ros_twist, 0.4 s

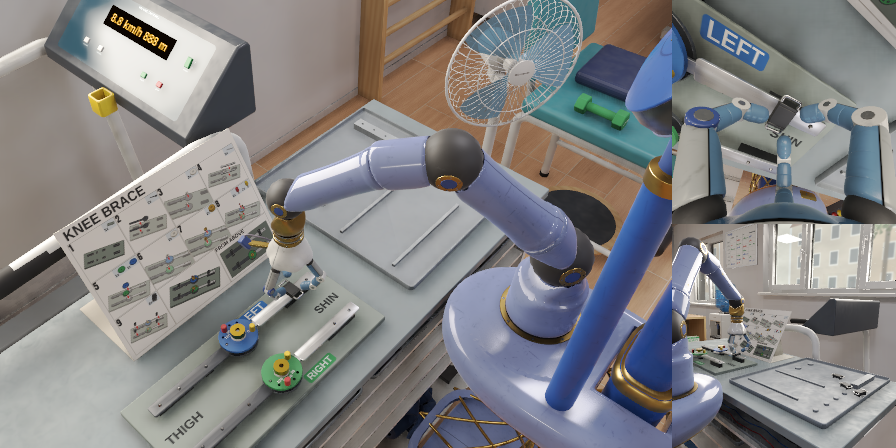R 486 273 62, 0 0 -100, -1 -100 0, 38, tips 0 -27 133, 24 14 133, -23 14 133. Base. Camera -133 875 1138, 44 -53 -72, -76 -65 1

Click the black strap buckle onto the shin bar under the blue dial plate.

twist: {linear: {x: 0.000, y: 0.005, z: 0.005}, angular: {x: 0.00, y: 0.00, z: 0.00}}
gripper: {position: 0.031}
thumb: {thumb_x: 0.000, thumb_y: 0.013, thumb_z: 0.001}
index: {index_x: -0.012, index_y: -0.007, index_z: -0.001}
middle: {middle_x: 0.012, middle_y: -0.008, middle_z: 0.000}
cmd_vel: {linear: {x: 0.000, y: 0.000}, angular: {z: 0.000}}
